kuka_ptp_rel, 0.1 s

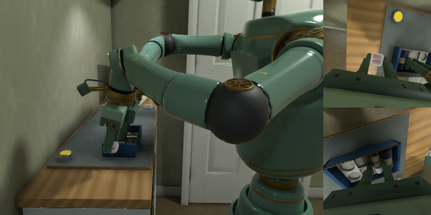R joints 104 7 -106 86 -116 70 -114, 534 64 49, 22 24 -95, 2 97 25, 28. L joints 82 48 -69 107 105 -104 83, 544 208 86, 23 -13 -96, -10 -99 11, 34. Torso joints 253. Base. Camera 424 818 349, -1 -96 -26, -100 1 1

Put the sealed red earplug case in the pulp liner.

R: GRIP(36.7)
L: GRIP(31.6)
